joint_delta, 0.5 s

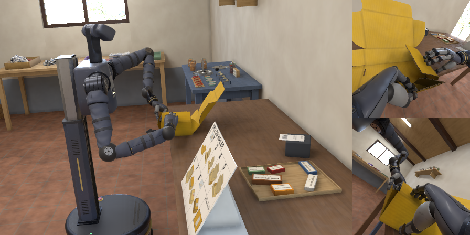R joints 5 28 -13 104 -68 64 103, 427 -72 845, 12 78 -61, 9 61 79, 83, tips 15 -2 125, 21 96 125, 4 95 125, -13 96 122, -28 96 107. L joints 106 41 -147 135 163 34 -9, 376 44 844, -16 -69 -70, -99 14 9, 0, tips 15 -36 124, 21 -46 124, 6 -50 125, -12 -53 121, -26 -52 109. Torso joints 631. Base. Camera 386 -2010 1517, 4 95 -31, 100 -6 -6

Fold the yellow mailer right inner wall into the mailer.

R499508504495505508495499t500500500i499500501m501498501r500500500l500502500 L501495503496508487505501t511457475i497517491m499511495r500505498l500503499 B500500500
